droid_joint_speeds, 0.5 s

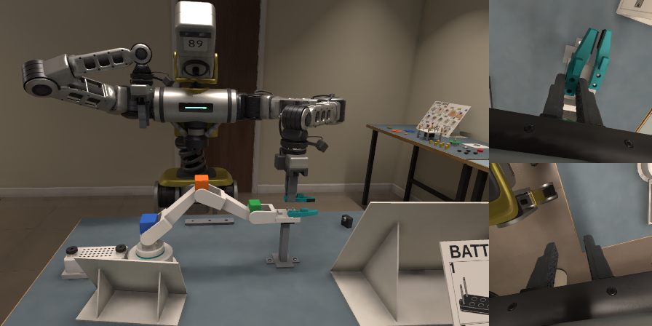R joints 113 49 -65 140 -47 103 13, 208 -161 327, 0 0 -100, 100 -6 0, 35. L joints 95 48 -92 91 -87 92 133, 486 248 186, 0 1 -100, 100 0 0, 15. Torso joints 474. Base. Camera 1268 3 513, -95 14 -28, 14 99 4

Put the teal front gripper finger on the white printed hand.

[0.00, 0.00, 0.00, 0.00, 0.00, 0.00, 0.00, 0.68, -0.03, 0.00, -0.01, -0.01, -0.01, -0.03, 0.00, 1.00, 0.000, 0.000, 0.000, 0.000]
